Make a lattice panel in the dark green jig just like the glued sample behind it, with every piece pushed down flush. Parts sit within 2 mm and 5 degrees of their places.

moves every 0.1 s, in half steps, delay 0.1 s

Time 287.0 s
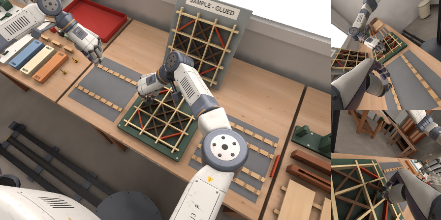C563 R473673347489599504401489487000t515538624i516554626m507543569r490540561l480538555e525614276 L420652381500600500414500550016t515469624i524438625m506438625r490460566l479461559e345608338

R498508500
R500506498
R500504496
R502506496
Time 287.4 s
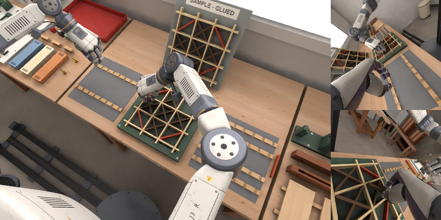C563 R473674347489599504401489487000t515538624i516554626m507543569r490540561l480538555e526615276 L420652381500600500414500550016t515469624i524438625m506438625r490460566l479461559e345608338

R500508498
R500508502496500500500
R498506504494500500500
hold
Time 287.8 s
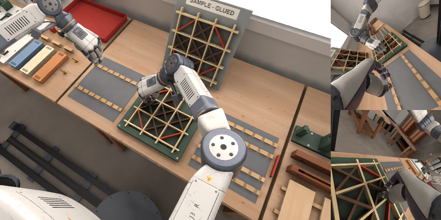C563 R473676347489599502401489487000t515538624i516554626m507543569r490540561l480538555e524616277 L420652381500600500414500550016t515469624i524438625m506438625r490460566l479461559e345608338

R498502502
hold
hold
hold
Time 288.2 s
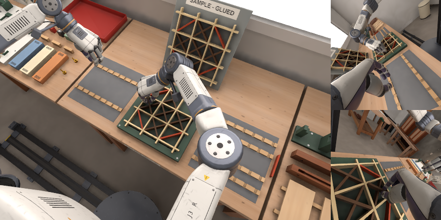C563 R472676347489599502401489487000t515538624i516554626m507543569r490540561l480538555e524616277 L420652381500600500414500550016t515469624i524438625m506438625r490460566l479461559e345608338

R500502500496500498500
R500506500
R500506502494500498500
R500508502
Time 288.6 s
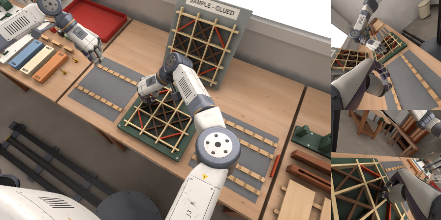C563 R473677347490599499401490488000t515538624i516554626m507543569r490540561l480538555e522617278 L420652381500600500414500550016t515469624i524438625m506438625r490460566l479461559e345608338

R500508502
R500512500498500500500
R500508500
hold
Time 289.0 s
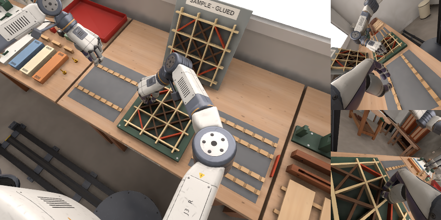C563 R472679347490599497401490488000t515538624i516554626m507543569r490540561l480538555e521618279 L420652381500600500414500550016t515469624i524438625m506438625r490460566l479461559e345608338

hold
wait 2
Rt501506498i501494498l499500500
Rt501500500i500499500l500500499
Rt500498500i500502500l501500500
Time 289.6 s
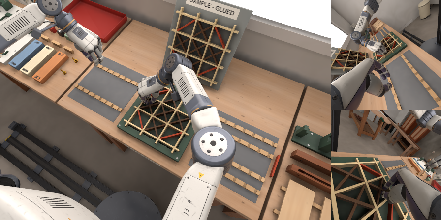C563 R472679347490599498401490488000t515537625i516555626m507543569r490540561l479538555e520618279 L420652381500600500414500550016t515469624i524438625m506438625r490460566l479461559e345608338

Rt500496500i500504500l501500500
Rt500494499i499509499m500500501r500500501l500500501
Rt500494500i499507499m500500502r500500502l500500502
Rt500498500i499504500r500501503l500501504
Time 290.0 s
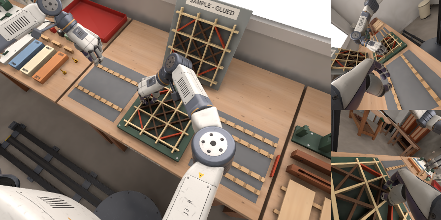C563 R472679347490599498401490488006t515532624i516561625m507543570r491540562l479538555e520618279 L420652381500600500414500550016t515469624i524438625m506438625r490460566l479461559e345608338

Rm500500502r500501503l500501503
R500498500i500499500m500500502r500500502l500501502
R500494500r500500502l500500501
R502484498m499500502l500500501
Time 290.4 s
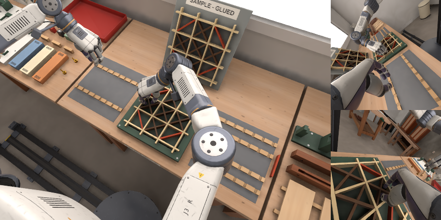C563 R472678347490599498401490488006t515532624i515562625m507543572r491540565l479539558e521618279 L420652381500600500414500550016t515469624i524438625m506438625r490460566l479461559e345608338

R504470498m499500502
R521460490
R546456475500504500500e552466474
R573468461500510500500e578470454
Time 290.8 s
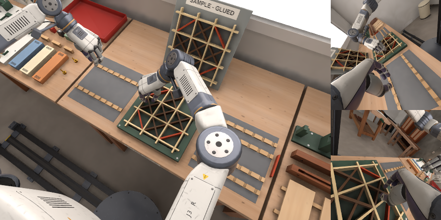C563 R476672345490600498401490489005t515532624i516561625m506543574r491541566l479539559e526613276 L419652381500600500414501550016t515469624i524438625m506438625r490460566l479461559e345608338

R592482451500516500500e591478437
R600494445500518500500e592486425
R605498444500520500500e586490420
R605502442500522500500e581494416
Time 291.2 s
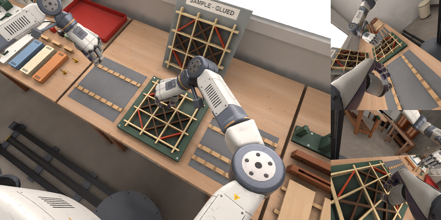C563 R495669335490600499400490500005t515532624i516561625m506543574r491541566l479539559e543610262 L420652381500600500414501550016t515469624i524438625m506438625r490460566l479461559e345608338

R605502444498522500500e569496415
R604500446498522500500e558494418
R605500444498522500500e553492416
R605500444500522498500
